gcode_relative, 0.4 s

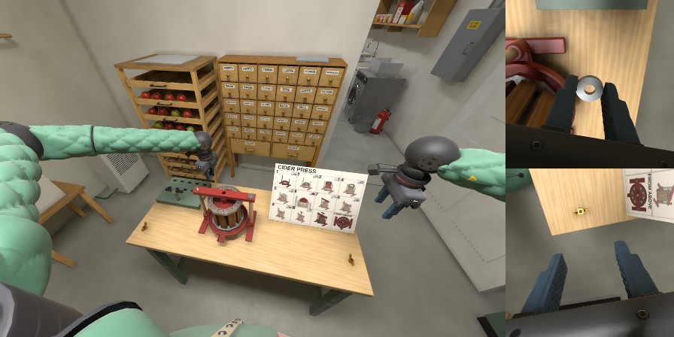R 523 -338 352, 0 0 -100, 100 0 0, 50. L 713 333 195, 1 0 -100, 97 -25 1, 26. Camera 145 14 800, 73 13 -67, 17 -99 0

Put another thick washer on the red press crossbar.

T1 G91 G1 X0.0 Y0.1 Z0.0
T2 G91 G1 X-60.7 Y1.4 Z67.0 A0.0 B0.0 C0.0 S0.5
